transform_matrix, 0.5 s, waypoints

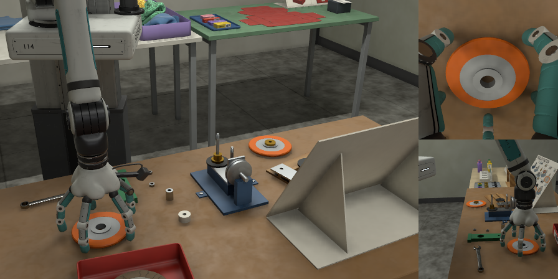R 557 175 23, 0 0 -100, 66 -76 0, 142, tips 0 -79 147, 75 -24 147, 46 64 147, -46 64 147, -75 -24 146. Camera 1439 381 664, -89 3 -45, 3 100 1
matrix: 0.755 0.655 0.001 0.557 0.655 -0.755 0.001 0.175 0.002 0.000 -1.000 0.023; gripper: 0.142; thumb: 0.000 -0.079 0.147; index: 0.075 -0.024 0.147; middle: 0.046 0.064 0.147; ring: -0.046 0.064 0.147; little: -0.075 -0.024 0.146

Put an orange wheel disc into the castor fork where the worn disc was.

matrix: 0.756 0.655 0.002 0.557 0.655 -0.756 0.001 0.174 0.002 0.000 -1.000 0.014; index: 0.075 -0.025 0.146; ring: -0.047 0.064 0.147
